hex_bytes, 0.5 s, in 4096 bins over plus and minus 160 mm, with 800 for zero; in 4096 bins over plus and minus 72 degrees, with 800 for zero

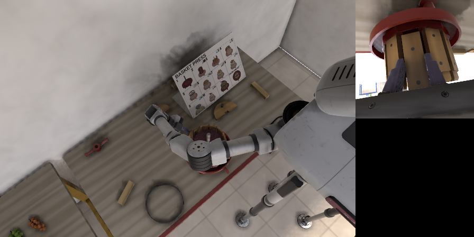R -49 1287 527, 66 71 -25, 36 0 93, 35. Base. Camera 2147, -7 90 44, 100 8 0

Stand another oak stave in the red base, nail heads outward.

7E28028498037F37FDBC1800800800
